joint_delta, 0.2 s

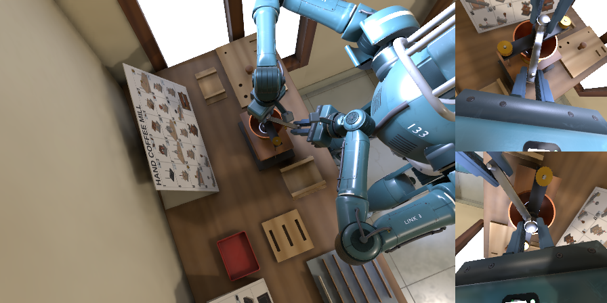R joints 101 50 -88 117 -79 96 128, 393 -184 223, 0 1 -100, 87 49 0, 22. L joints 94 5 -95 129 -136 80 -91, 323 -119 196, 54 -47 -70, -66 -75 0, 16. Torso joints 378. Base. Camera 576 215 1241, -3 -31 -95, -93 37 -9

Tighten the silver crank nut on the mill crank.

R501498498496502503533492 L500499500499500500500500 B500500500
